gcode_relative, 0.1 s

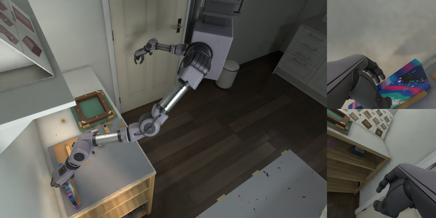R 517 -451 89, 8 1 -100, 97 24 8, 8, tips 15 30 124, 22 63 126, 5 43 74, -11 40 66, -27 38 59. L 539 672 154, 2 2 -100, -71 -70 -3, 41, tips 15 -19 124, 23 -74 125, 5 -75 125, -11 -40 66, -27 -38 60. Base. Camera 66 991 1142, 9 -67 -73, -97 -21 8

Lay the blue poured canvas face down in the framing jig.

T1 G91 G1 X0.0 Y0.0 Z0.0 A0.0 B0.0 C0.0 S8.5
T2 G91 G1 X-0.1 Y0.0 Z-0.7 A0.0 B0.0 C0.0 S40.9
